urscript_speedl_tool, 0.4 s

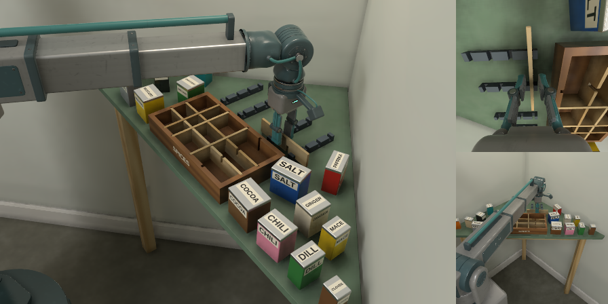R 130 666 813, 0 100 0, -81 0 -59, 24. Camera 711, 0 66 75, 100 0 0

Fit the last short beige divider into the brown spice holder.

speedl(in_tool([0.001, 0.000, 0.000, -0.01, 0.02, 0.00]), a=5)
rq_move(255)
